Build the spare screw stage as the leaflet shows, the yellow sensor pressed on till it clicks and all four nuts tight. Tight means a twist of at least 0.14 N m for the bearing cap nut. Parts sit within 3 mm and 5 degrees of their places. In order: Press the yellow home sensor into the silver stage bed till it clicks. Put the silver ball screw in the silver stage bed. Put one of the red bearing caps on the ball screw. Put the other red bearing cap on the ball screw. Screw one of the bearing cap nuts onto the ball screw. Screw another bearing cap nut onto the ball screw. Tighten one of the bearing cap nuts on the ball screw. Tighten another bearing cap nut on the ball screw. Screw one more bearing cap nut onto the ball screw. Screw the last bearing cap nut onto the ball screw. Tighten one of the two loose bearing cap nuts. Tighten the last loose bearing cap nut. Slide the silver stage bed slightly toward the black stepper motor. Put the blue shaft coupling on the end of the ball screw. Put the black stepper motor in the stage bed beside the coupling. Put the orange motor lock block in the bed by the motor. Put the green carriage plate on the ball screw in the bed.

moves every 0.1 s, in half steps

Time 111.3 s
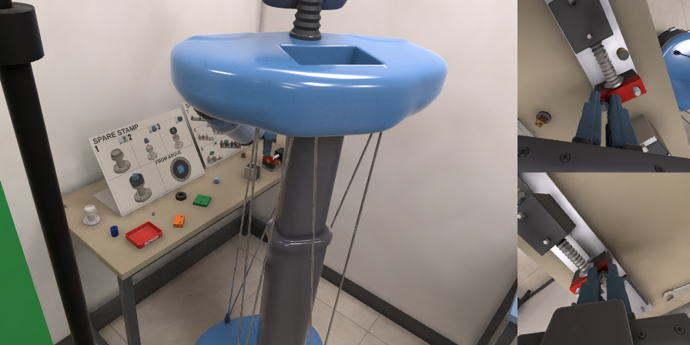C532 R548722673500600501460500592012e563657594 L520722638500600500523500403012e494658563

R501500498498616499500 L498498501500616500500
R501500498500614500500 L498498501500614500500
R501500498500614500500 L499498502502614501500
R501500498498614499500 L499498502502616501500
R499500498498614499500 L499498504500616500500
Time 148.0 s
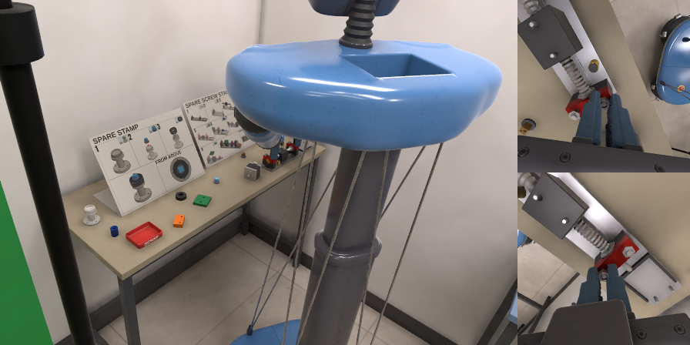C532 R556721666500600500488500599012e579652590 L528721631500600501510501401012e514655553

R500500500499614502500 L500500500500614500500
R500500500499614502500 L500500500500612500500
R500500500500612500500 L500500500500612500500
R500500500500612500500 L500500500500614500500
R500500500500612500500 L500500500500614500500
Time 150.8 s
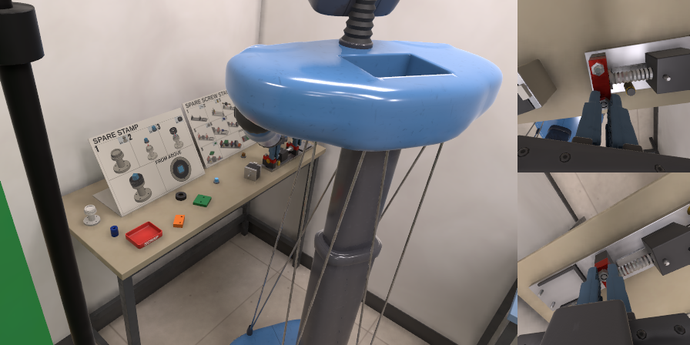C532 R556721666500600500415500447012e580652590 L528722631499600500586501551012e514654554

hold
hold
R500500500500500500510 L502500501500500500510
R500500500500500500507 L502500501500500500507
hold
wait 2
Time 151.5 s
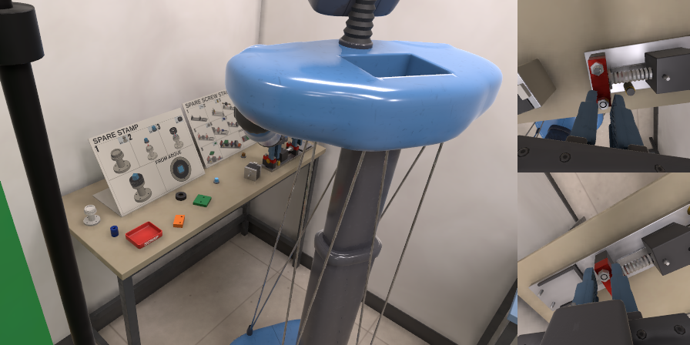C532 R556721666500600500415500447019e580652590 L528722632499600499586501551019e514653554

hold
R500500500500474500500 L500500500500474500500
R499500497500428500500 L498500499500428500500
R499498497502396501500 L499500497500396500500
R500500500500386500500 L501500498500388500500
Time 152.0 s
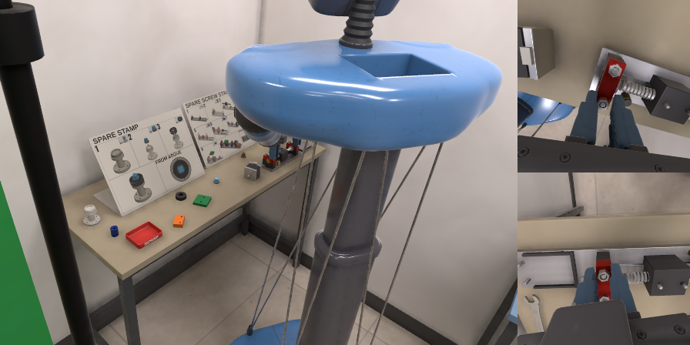C532 R556721666500600500458500409019e580652590 L528722631500600499544501590019e514653554

R502500501500386500500 L501500498500386500500
R500498500500386500500 L500498500500384500500
R501500498500386500500 L500500500500386500500
R500500500500386500500 L500498500500386500500
R500500500500386500500 L501498498500386500500
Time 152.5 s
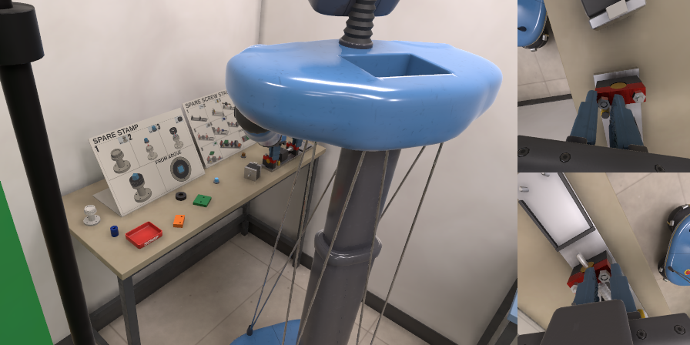C532 R556722666500600500561500421019e580652590 L528722632500600499441501581019e514653554

R500498500500386500500 L500500500500386500500
R501498498500386500500 L500500500500386500500
R501498498500386500500 L500498500500386500500
R500500500500386500500 L501498498500386500500
R500500500500384500500 L501500498500386500500
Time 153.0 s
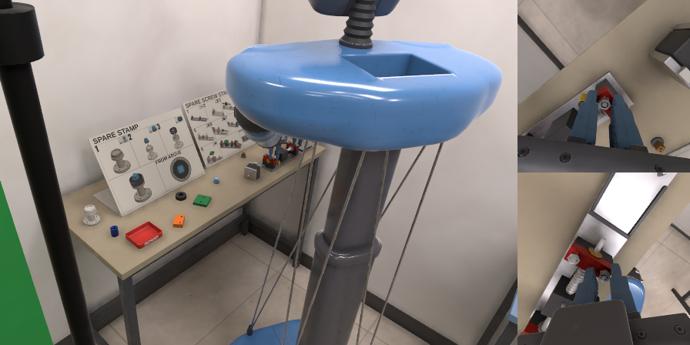C532 R556722666500600500599500517019e580652590 L528722632501600500401501485019e514654553

R500498500500384500500 L500500500500386500500
R501498498500386500500 L500500500500386500500
R501500498500386500500 L500500500500384500500
R501500498500386500500 L500500500501386498500
R500498500500386500500 L500498500501386498500
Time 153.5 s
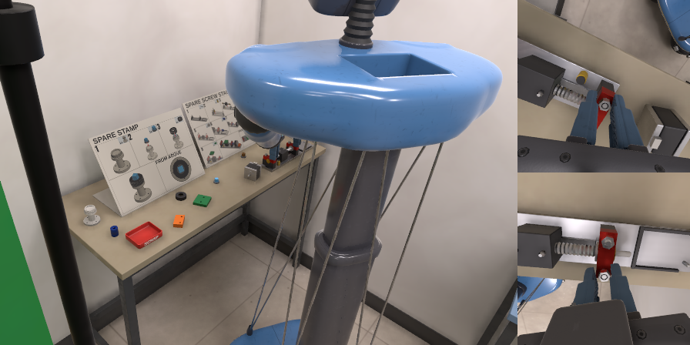C532 R557722666500600499530501595019e580652590 L528722632501600501468501405019e514654553

R498498499500386500500 L501500498500386500500
R498500499502386501500 L500500500500386500500
R500500500502386501500 L500500500500386500500
R502500501501386498500 L500498500500384500500
R500498500501386498500 L501498498500386500500
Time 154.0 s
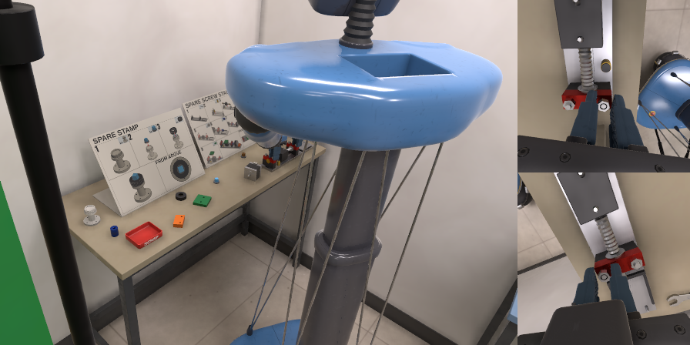C532 R556722666501600500430500571019e579652590 L528722632500600501569501428019e514654553

R498498499500412500500 L500498500500412500500
R501500498500458500500 L500500500500458500500
hold
R500500500500498500500
R500498500 L501498498500500500500
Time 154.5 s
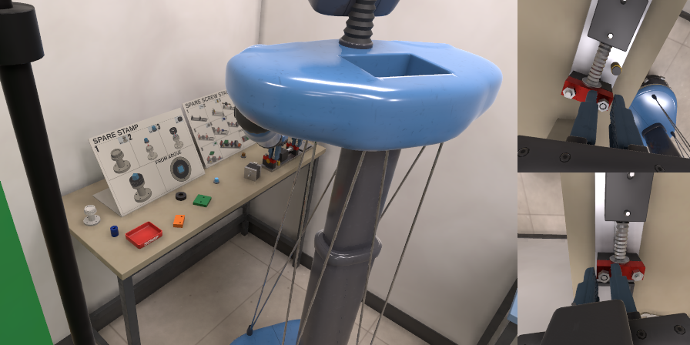C532 R556722666500600500412500547019e579652590 L528722632500600501587501451019e514654553

hold
L500500500
hold
hold
R500500500500502500481 L498498499500500500481
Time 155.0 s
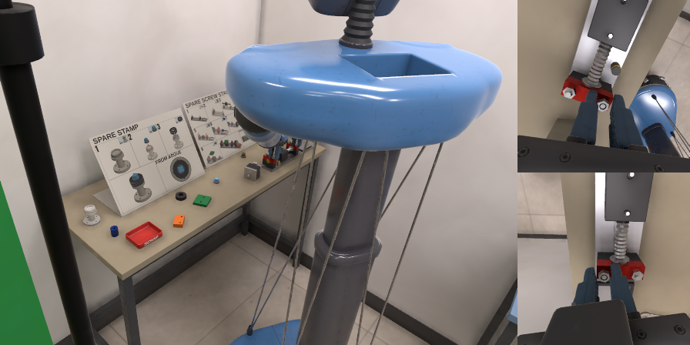C532 R556722666500600500412500547019e579652590 L528722632500600500587501451019e514654553

hold
hold
L501500498
hold
hold
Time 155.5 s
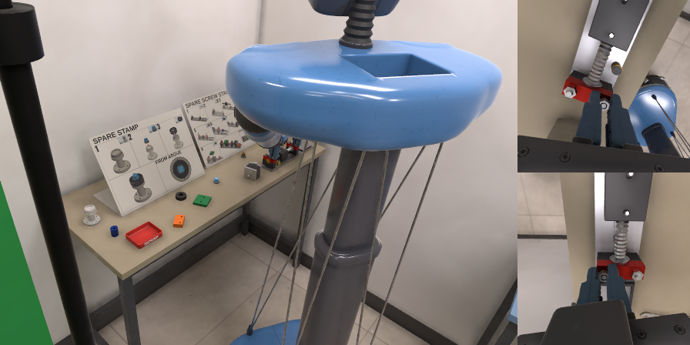C532 R556722666500600500412500547012e579652590 L528722632500600500587501451012e514654553

R500498500500526500500 L501500498500526500500
R500498500500572500500 L501500498500572500500
R500498500500602500500 L501500498500604500500
R500498500500612500500 L500500500500614500500
R500498500500614500500 L500500500500614500500
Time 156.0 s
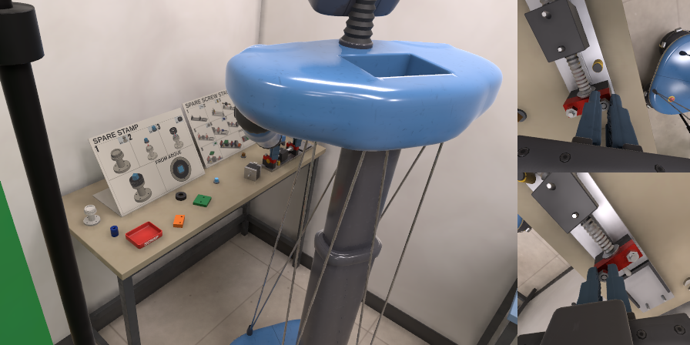C532 R556722666500600500472501596012e579651590 L528722632500600500526500403012e514654553

R500498500500614500500 L500500500500614500500
R500498500500614500500 L500500500500614500500
R500498500500614500500 L500500500502614501500
R500498500500616500500 L499500502502614501500
R500498500500616500500 L501500503500614500500
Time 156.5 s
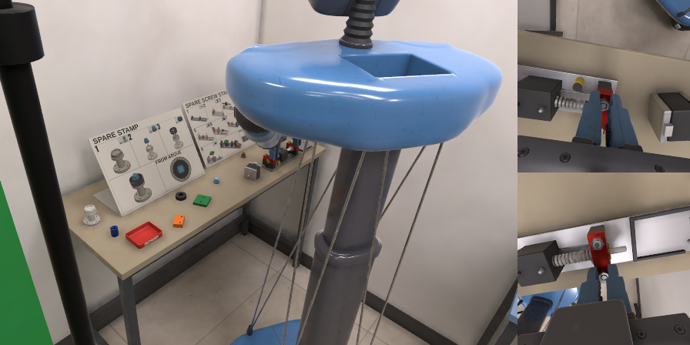C532 R556722666500600500572500569012e579651590 L528722631500600500426500432012e514655553

R500498500500614500500 L501500503500616500500
R498498499500614500500 L501500503500616500500
R498498499500614500500 L501500503501614498500
R498498499500614500500 L501500503501614498500
R498498499500614500500 L503500503503614499500
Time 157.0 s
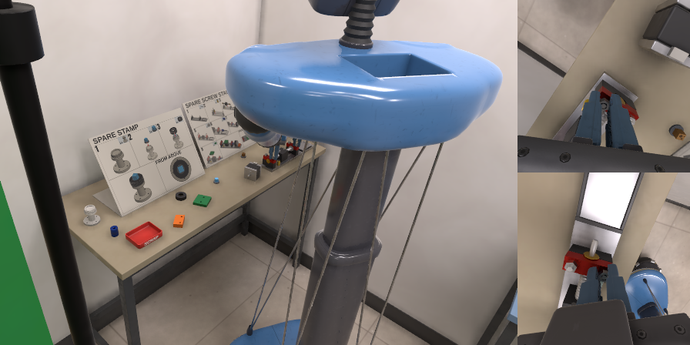C532 R556722666500600500595500468012e579652590 L528722631500600499406501534012e513654554

R500498500500614500500 L503500503503614499500
R500498500499614502500 L503500503500614500500
R500498500499614502500 L504500501500616500500
R500498500500614500500 L504500501501616498500
R498498499500616500500 L504500501501614498500
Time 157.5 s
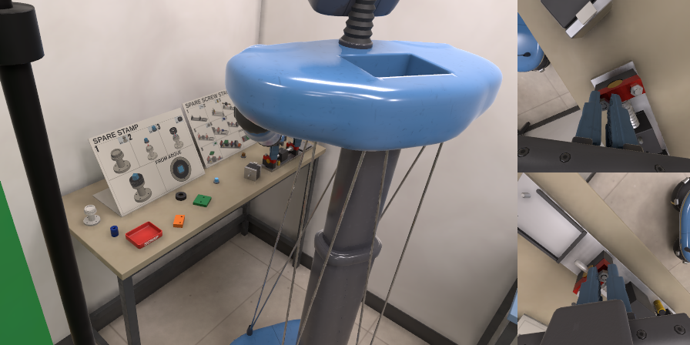C532 R556722666500600500515500401012e580652590 L527722631500600499487501599012e514653554

R498498499502616501500 L504500501501614498500
R500498500502614501500 L504500501501614498500
R500500500500614500500 L504500499501614498500
R500500500500614500500 L504500499501614498500
R500500500500588500500 L504500499500590500500
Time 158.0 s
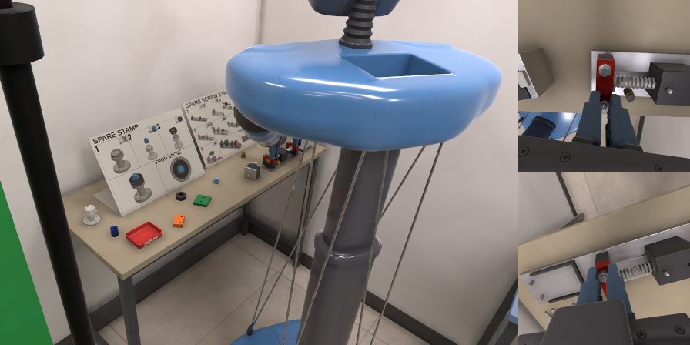C532 R556722666500600500421500439012e580652590 L527722632499600499580501560012e514653554

R500498500500542500500 L504500499500544500500
hold
L503500499
hold
L500500500500500500500
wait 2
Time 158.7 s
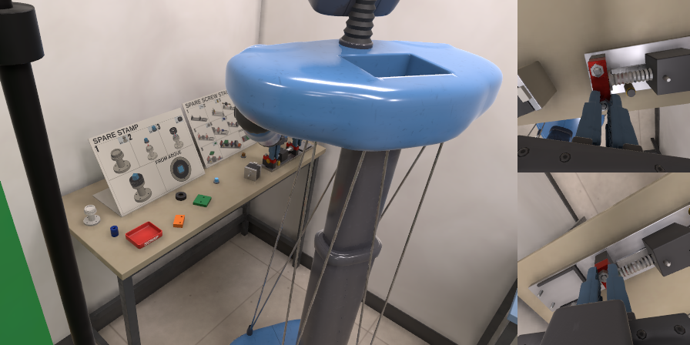C532 R556722666500600500415500447012e579652590 L527722632499600500586501550012e514653554

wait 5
R500498500500500500510 L500500500500500500510
R500498500500500500507 L500500500500500500507
hold
hold
hold
R501500498
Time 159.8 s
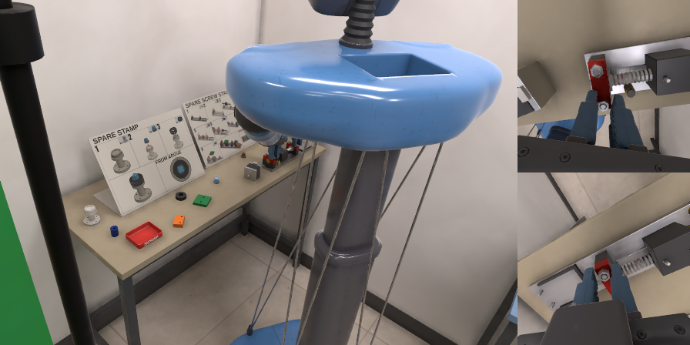C532 R556722666500600500415500447020e579651590 L527722632499600499586501550019e514653554

R501500498500490500500 L501498498500490500500
R501500498500450500500 L501498498501448498500
R500500500500410500500 L503500499501408498500
R500500500500392500500 L503500499500392500500
R500498500500388500500 L503500499500388500500
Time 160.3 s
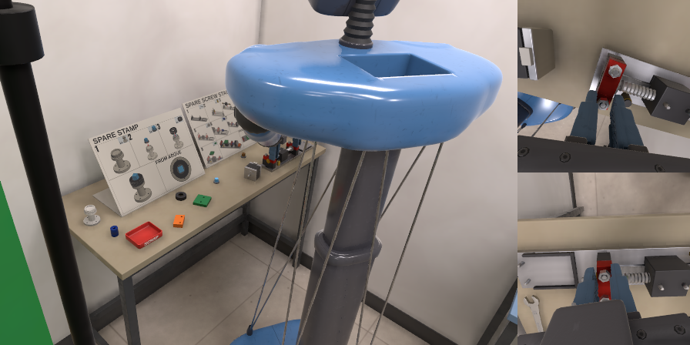C532 R556722666500600500458500409019e580652590 L528722632500600499545501590019e514653554

R501500498500386500500 L501500498500386500500
R499500497500386500500 L500498500500386500500
R498498499500386500500 L500498500500384500500
R500498500500386500500 L500500500500386500500
R500500500500384500500 L501500498500386500500
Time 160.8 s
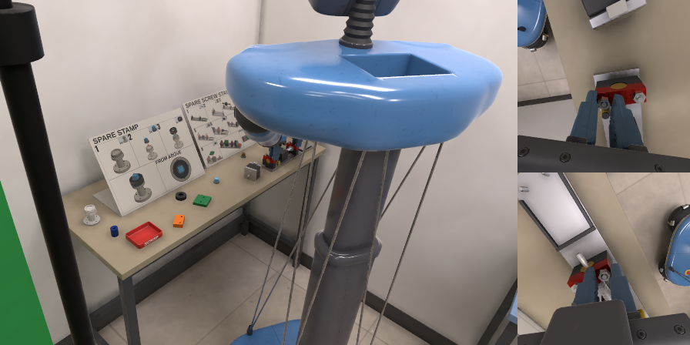C532 R556722666500600500551500414019e580652590 L528722632500600499450501587019e514653554

R501500498500386500500 L500498500500386500500
R500498500500386500500 L500498500500386500500
R500500500500386500500 L500498500500386500500
R500500500500386500500 L501500498500384500500
R501498498500384500500 L500500500501384498500
